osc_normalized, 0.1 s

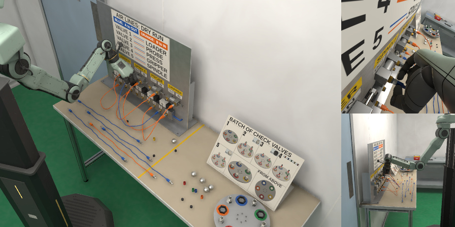R 637 -275 188, 22 -5 -97, -47 -88 -6, 6, tips 21 39 128, 25 75 131, 8 52 83, -13 50 73. Base. Camera -845 -903 1464, 69 18 -70, 25 -97 0

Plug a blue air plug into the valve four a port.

[-0.005, 0.002, 0.001, 0.000, 0.001, 0.077, 0.90, 0.007, 0.000, 0.000, 0.000, 0.000, 0.000, 0.000, 0.000, 0.000, 0.000, -0.002, 0.014, 0.000, 0.000, 0.000]
